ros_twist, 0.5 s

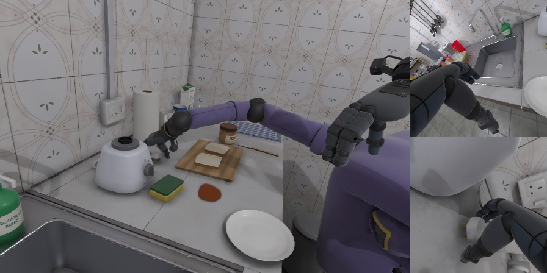R 577 -666 29, -24 -34 -91, 82 -57 0, 72, tips 17 -3 106, 26 84 107, 7 84 107. L 449 -61 314, 0 0 -100, -100 0 0, 83, tips 17 11 104, 26 -92 107, 7 -92 107. Camera 817 115 436, -46 -81 -36, -89 45 12

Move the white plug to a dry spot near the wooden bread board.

right_twist: {linear: {x: -0.001, y: -0.010, z: -0.007}, angular: {x: 0.00, y: 0.02, z: 0.00}}
right_gripper: {position: 0.063}
right_thumb: {thumb_x: 0.000, thumb_y: 0.009, thumb_z: 0.000}
right_index: {index_x: 0.000, index_y: -0.008, index_z: 0.000}
right_middle: {middle_x: 0.000, middle_y: -0.008, middle_z: 0.000}
left_twist: {linear: {x: 0.000, y: 0.000, z: 0.000}, angular: {x: 0.00, y: 0.00, z: 0.00}}
left_gripper: {position: 0.083}
left_thumb: {thumb_x: 0.000, thumb_y: 0.000, thumb_z: 0.000}
left_index: {index_x: 0.000, index_y: 0.000, index_z: 0.000}
left_middle: {middle_x: 0.000, middle_y: 0.000, middle_z: 0.000}
